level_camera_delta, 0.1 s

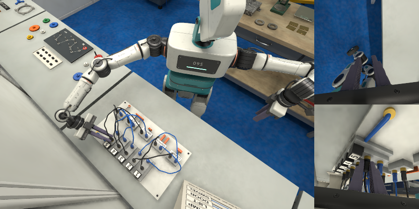R -260 847 267, 71 67 -21, 28 0 96, 14. L 503 710 336, -7 100 5, -60 0 -80, 27. Base. Camera 1767, 0 87 49, 100 0 0

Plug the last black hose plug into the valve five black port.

R501509499501500501486 L499500499500500500500 B500500500
